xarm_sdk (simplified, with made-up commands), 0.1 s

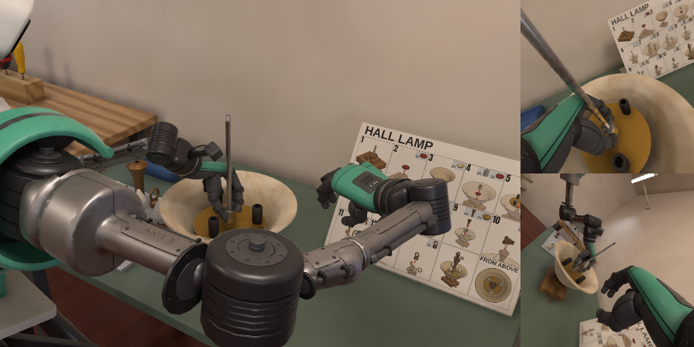R 490 -340 992, 34 47 -81, 0 86 50, 28, tips 15 25 124, 24 68 125, 6 69 125, -10 40 66, -21 39 60. L 491 -70 872, 9 -28 -96, -98 -21 -3, 22, tips 15 -29 124, 25 -64 125, 7 -67 125, -10 -43 56, -22 -42 51. Base. Camera -200 -813 1504, 64 61 -47, 69 -72 1
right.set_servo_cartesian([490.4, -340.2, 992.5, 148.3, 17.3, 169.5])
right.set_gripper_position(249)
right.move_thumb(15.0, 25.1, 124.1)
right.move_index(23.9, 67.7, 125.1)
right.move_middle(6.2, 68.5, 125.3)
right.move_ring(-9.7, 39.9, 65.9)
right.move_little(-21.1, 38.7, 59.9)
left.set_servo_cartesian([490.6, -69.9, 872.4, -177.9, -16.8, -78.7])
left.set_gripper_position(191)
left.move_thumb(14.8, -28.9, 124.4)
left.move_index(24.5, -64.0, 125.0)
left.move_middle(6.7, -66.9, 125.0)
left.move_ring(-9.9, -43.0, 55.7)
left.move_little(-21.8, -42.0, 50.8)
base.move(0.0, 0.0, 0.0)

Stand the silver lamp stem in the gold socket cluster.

right.set_servo_cartesian([490.5, -340.1, 992.5, 148.3, 17.3, 169.5])
right.set_gripper_position(252)
right.move_thumb(15.1, 24.9, 124.1)
right.move_index(23.9, 67.3, 125.0)
right.move_middle(6.2, 68.6, 125.3)
right.move_ring(-9.7, 39.9, 65.8)
right.move_little(-20.8, 38.6, 60.0)
left.set_servo_cartesian([491.7, -68.9, 875.1, -177.9, -16.8, -78.7])
left.set_gripper_position(204)
left.move_thumb(14.6, -28.3, 124.4)
left.move_index(24.3, -64.5, 124.8)
left.move_middle(6.6, -67.5, 124.9)
left.move_ring(-10.0, -43.3, 55.5)
left.move_little(-21.1, -41.3, 51.6)
base.move(-0.1, 0.2, 0.0)
